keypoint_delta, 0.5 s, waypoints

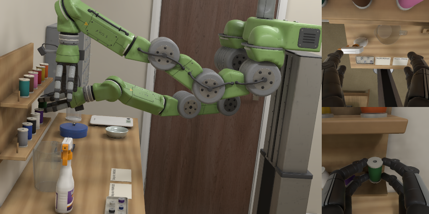R -386 396 1671, -96 29 -6, -7 -1 100, 24, tips 19 -20 146, 18 20 147, -18 19 146, -18 -21 145. L -266 300 1440, 0 100 0, -7 0 100, 126, tips 18 74 147, 18 -74 147, -18 -74 147, -18 74 147. Camera 645, 2 22 98, 100 -9 0

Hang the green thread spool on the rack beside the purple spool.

R500505500499500515501500485t500508498i500488496m500488496r500512496 L500500500500500500501500500
